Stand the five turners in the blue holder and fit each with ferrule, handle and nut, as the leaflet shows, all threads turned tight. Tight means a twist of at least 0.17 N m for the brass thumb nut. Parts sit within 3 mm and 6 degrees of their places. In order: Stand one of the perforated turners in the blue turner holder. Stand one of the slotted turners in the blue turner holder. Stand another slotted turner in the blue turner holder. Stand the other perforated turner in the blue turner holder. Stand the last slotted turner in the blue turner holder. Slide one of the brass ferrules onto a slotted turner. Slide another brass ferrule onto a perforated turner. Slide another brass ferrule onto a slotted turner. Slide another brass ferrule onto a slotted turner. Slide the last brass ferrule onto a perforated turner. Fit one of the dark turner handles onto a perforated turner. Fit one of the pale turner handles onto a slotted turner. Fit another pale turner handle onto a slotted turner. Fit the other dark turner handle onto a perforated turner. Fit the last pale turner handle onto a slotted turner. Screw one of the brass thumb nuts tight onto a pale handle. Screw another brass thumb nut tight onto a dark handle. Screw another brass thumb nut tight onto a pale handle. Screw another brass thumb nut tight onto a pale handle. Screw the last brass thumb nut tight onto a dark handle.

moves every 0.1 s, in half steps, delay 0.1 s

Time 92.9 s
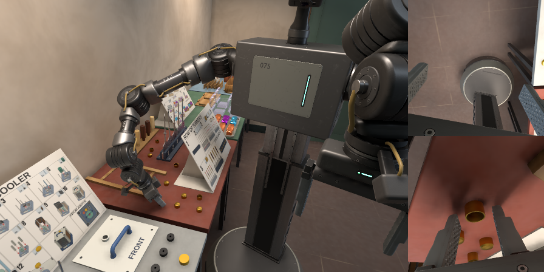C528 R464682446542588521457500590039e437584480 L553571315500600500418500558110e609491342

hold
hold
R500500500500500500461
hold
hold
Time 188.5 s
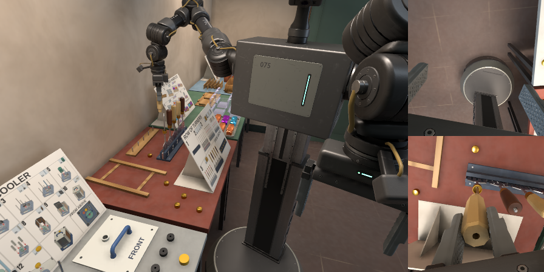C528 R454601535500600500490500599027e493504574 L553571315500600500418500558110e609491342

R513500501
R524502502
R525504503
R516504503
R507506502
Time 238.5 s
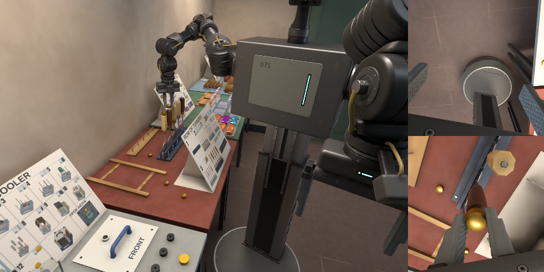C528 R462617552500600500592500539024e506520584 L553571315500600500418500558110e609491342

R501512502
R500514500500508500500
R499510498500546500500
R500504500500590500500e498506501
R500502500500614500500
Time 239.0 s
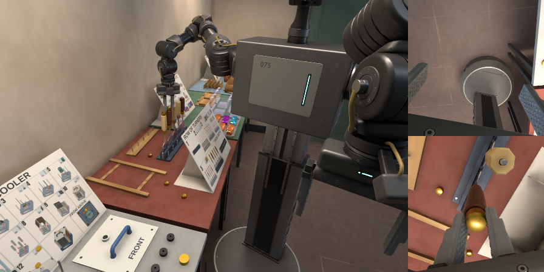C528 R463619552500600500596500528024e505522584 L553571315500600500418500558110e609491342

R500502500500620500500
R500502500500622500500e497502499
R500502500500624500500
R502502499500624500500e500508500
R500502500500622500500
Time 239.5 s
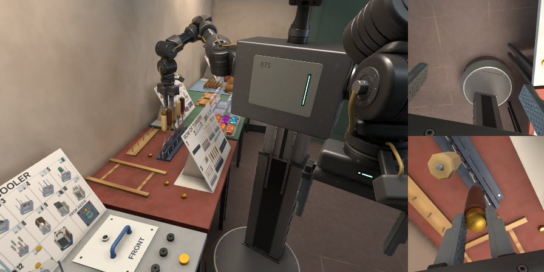C528 R463620552500600500574500432024e505522584 L553571315500600500418500558110e609491342

R500502500500620500500
R500502500500620500500e501506502
R500502500500622500500
R500502500500622500500
R500502500500620500500e503506501
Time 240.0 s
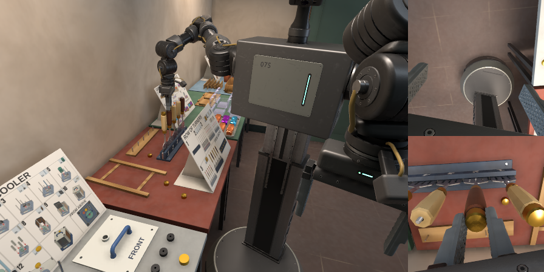C528 R463620552500600500477500403024e506523584 L553571315500600500418500558110e609491341

R500502500500622500500
R500502500500620500500
R500502500500622500500e503504503
R500502500500622500500
R500502500500620500500
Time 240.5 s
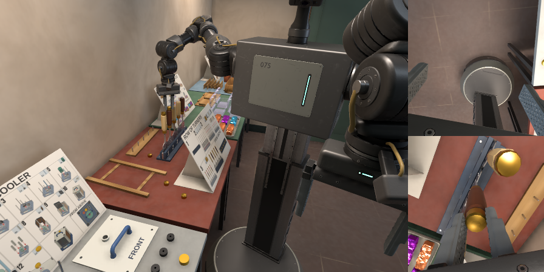C528 R463620552500600500404500472024e506523584 L553571315500600500418500558110e609491342

R501502502500620500500e503504501
R501502502500620500500
R501502502500622500500
R500502500500620500500e498506501
R500502500500620500500
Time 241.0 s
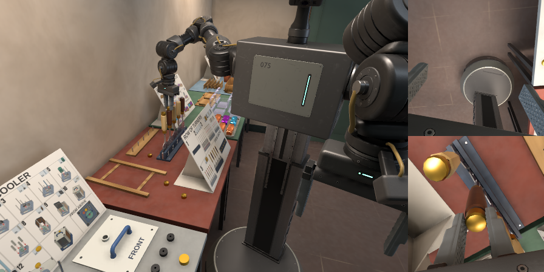C528 R463620552499600500429500570024e507523584 L553571315500600500418500558110e609491342

R500500500500620500500
R501500502500622500500e500502500
R501500502500614500500
R500500500500574500500
R500500500500532500500
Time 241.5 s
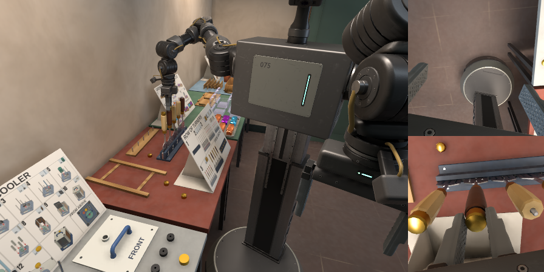C528 R463620552499600500524500597024e507524585 L553571315500600500418500558110e609491342

hold
hold
R500502500500500500510
R500502500500500500507
hold
hold
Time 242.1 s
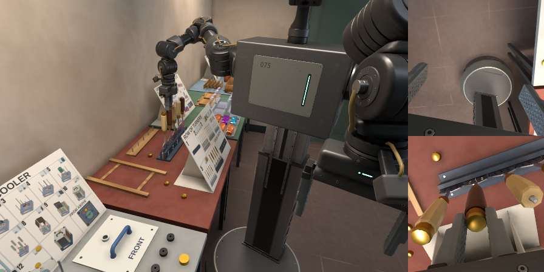C528 R463620552500600500538500593029e506524585 L553571315500600500418500558110e609491342

R500500500500492500500
R500498500500452500500
R500498500500410500500e500500500
R500500500500386500500
R502500499500380500500e503502501
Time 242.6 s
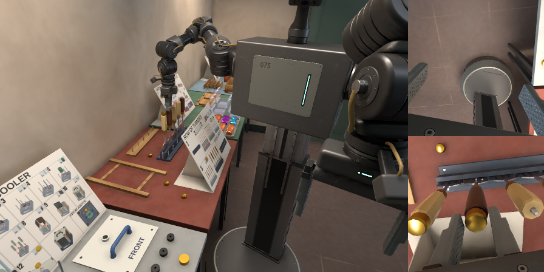C528 R463620552500600500507500600031e506524585 L553571315500600500418500558110e609491342

R500500500500378500500
R500500500500378500500
R500500500500380500500e500500500
R502500499500380500500
R500500500501380502500e503502501
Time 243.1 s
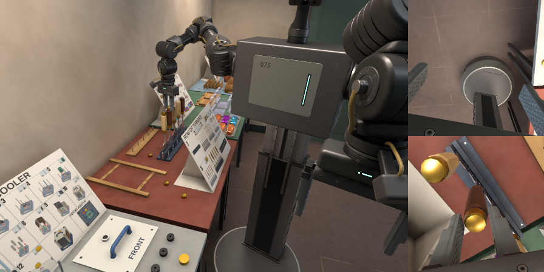C528 R463620552500600499417500556031e506524584 L553571315500600500418500558110e609491342

R501500502501380502500
R501500502500380500500e497502499
R502500499502380499500
R499498498500380500500
R500498500500378500500e500500500
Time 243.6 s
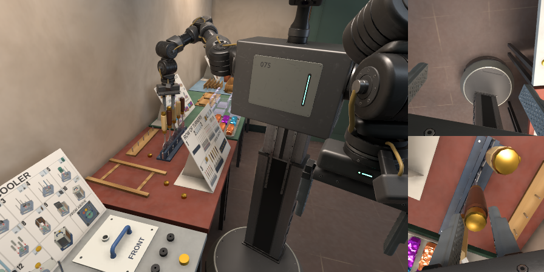C528 R463620552500600499410500456031e506523584 L553571315500600500418500558110e609491342

R500500500500378500500
R502500499500378500500
R501500502500378500500e500498500
R500500500500380500500
R500500500500380500500
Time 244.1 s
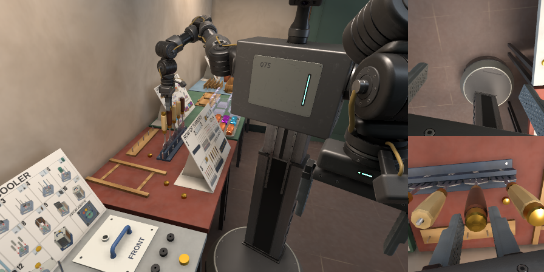C528 R463620552501600500495500400031e506523584 L553571315500600500418500558110e609491342

R500500500500378500500e501502502
R500500500500380500500
R500500500500380500500
R502500499500378500500e499496498
R500500500500378500500
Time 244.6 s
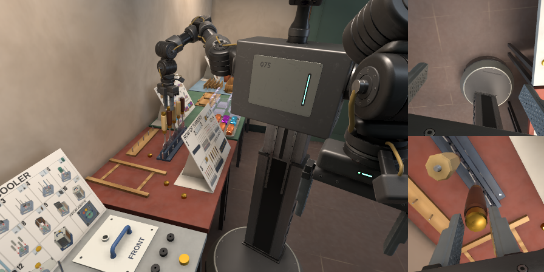C528 R463620552500600501584500446031e505522584 L553571315500600500418500558110e609491341

R500498500500380500500e503502501
R500498500500386500469
R500500500500424500500
hold
hold
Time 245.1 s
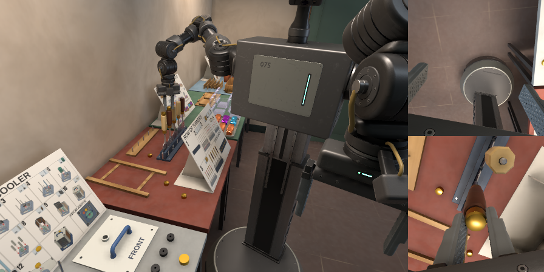C528 R463620552500600501593500537024e505522584 L553571315500600500418500558110e609491341

R500502500500508500500
R501502502500548500500
R501502502500590500500e500504500
R500502500500616500500
R500502500499622498500e496506500
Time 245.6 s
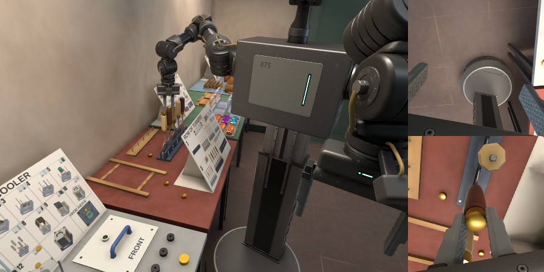C528 R463620552500600501600500510024e506522584 L553571315500600500418500558110e609491341

R500502500500620500500
R500502500500620500500
R502502499500620500500e503504503
R500502500500622500500
R500502500500622500500
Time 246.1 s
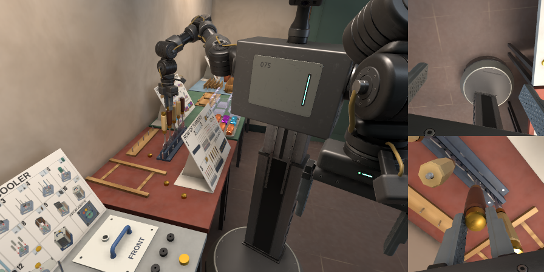C528 R463620552500600500558500418024e505522584 L553571315500600500418500558110e609491342

R500502500500622500500e501508502
R500502500500622500500
R500502500500620500500
R500502500500620500500
R500502500500620500500e506508504
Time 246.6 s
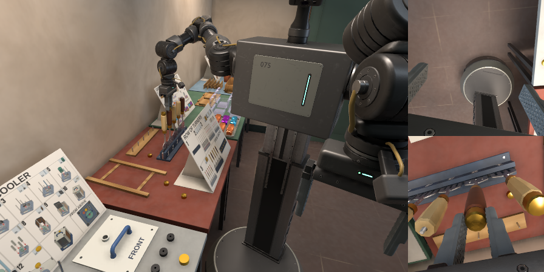C528 R463620552500600500457500410024e506523584 L553571315500600500418500558110e609491341

R500502500500622500500
R500502500500622500500
R500502500500622500500
R500502500500620500500e500506500
R500502500500620500500
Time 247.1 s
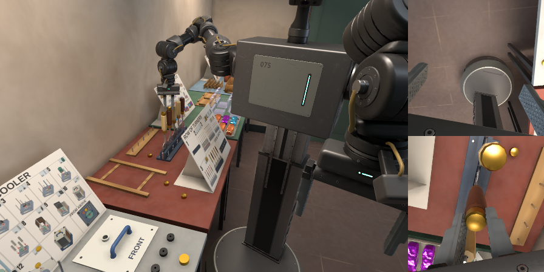C528 R463620552500600500400500494024e506523584 L553571315500600500418500558110e609491341

R500502500500620500500
R500502500500620500500e501504502
R500502500500620500500
R498502501500620500500
R498502501500620500500e498504501
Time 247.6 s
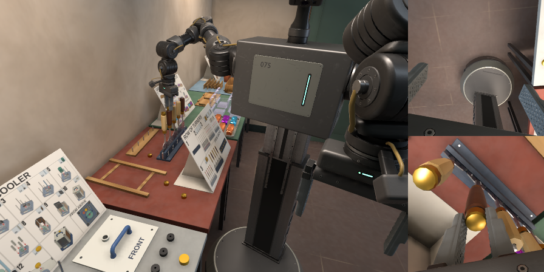C528 R463620552499600500445500584024e507524585 L553571315500600500418500558110e609491341

R500502500500622500500
R500502500500612500500
R500502500500574500500
hold
hold
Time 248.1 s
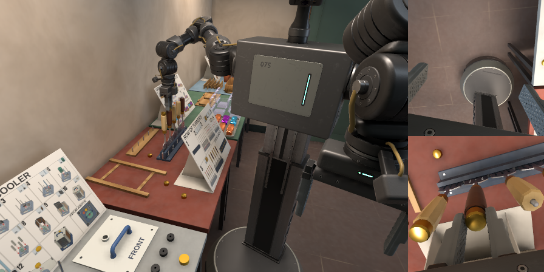C528 R463620552500600500535500594024e506524584 L553571315500600500418500558110e609491341

hold
R500502500500500500510
R500502500500500500507
hold
hold
R500500500500474500500e500504500
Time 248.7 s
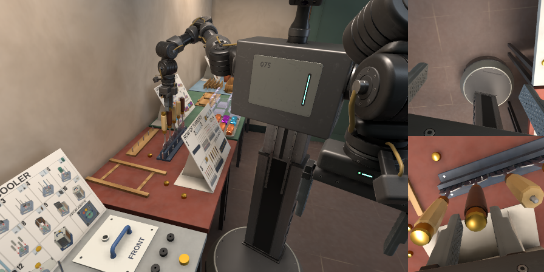C528 R463620552500600500538500593033e506524584 L553571315500600500418500558110e609491341

R500500500500428500500
R500498500500394500500e503502501
R501498502500382500500
R500500500500380500500e500502500
R500500500500378500500
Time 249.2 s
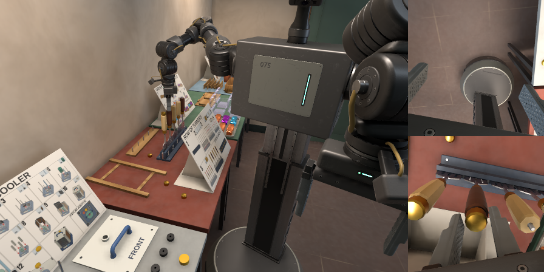C528 R463620552499600500477500597031e507524585 L553571315500600500418500558110e609491342

R500500500500380500500e497502499
R500500500500380500500
R500500500500380500500e501504502
R502500499500378500500
R500500500501378502500
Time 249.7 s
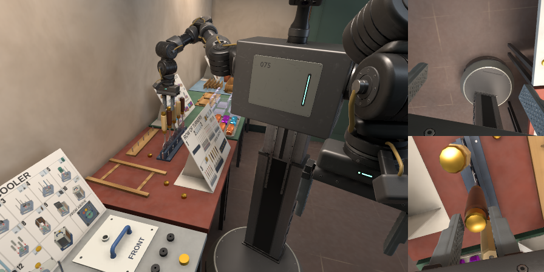C528 R463620552500600499404500528031e506524585 L553571315500600500418500558110e609491341

R500500500501380502500e499498498
R500500500500380500500
R502500499500380500500
R500500500500378500500e501498502
R500500500500380500500
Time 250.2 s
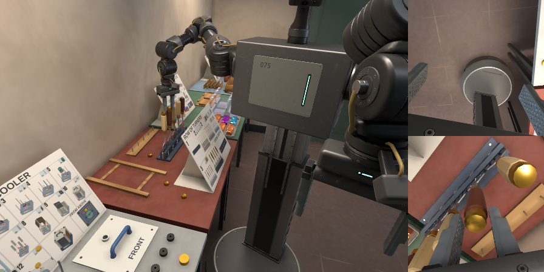C528 R463620552500600500429500429031e506523584 L553571315500600500418500558110e609491342

R500500500500380500500e498502501
R501500502500378500500
R500498500500378500500
R500498500500380500500e500498500
R500500500500380500500
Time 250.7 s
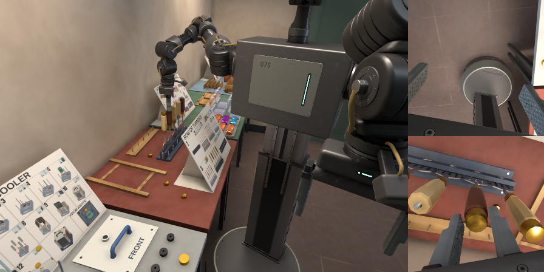C528 R463620552501600500527500404031e505522584 L553571315500600500418500558110e609491341

R500500500500380500500
R502500499500378500500e500500500
R500500500500380500500
R500500500500380500500
R500500500500380500500e503502501
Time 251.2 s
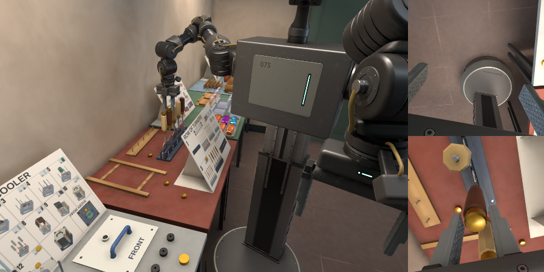C528 R463620552500600501597500476031e505522584 L553571315500600500418500558110e609491341

R500500500500404500469
R500500500500448500500
R500500500500484500500
R500500500
hold
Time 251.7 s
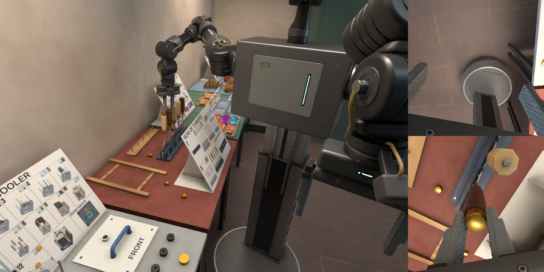C528 R463620552500600501592500539024e505522584 L553571315500600500418500558110e609491342

hold
R500500500500526500500
R500500500500570500500
R500500500500606500500e501502502
R502500499500620500500
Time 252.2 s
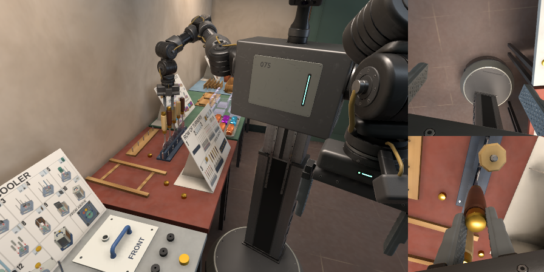C528 R463620552500600501600500510024e505522584 L553571315500600500418500558110e609491342

R500500500500622500500
R500500500500620500500e503506503
R500500500500622500500
R500500500500620500500
R502500499500622500500
